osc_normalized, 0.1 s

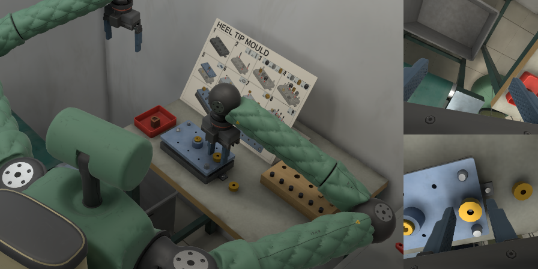R 548 -39 71, -1 1 -100, -24 -97 -1, 42. L 719 438 184, 1 0 -100, 0 -100 0, 110. Camera -594 -631 1283, 65 37 -66, 54 -84 6

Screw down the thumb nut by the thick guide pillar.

[0.002, 0.001, -0.002, 0.000, 0.000, 0.000, 0.23, 0.002, 0.001, -0.003, 0.000, 0.000, 0.000, -1.00]
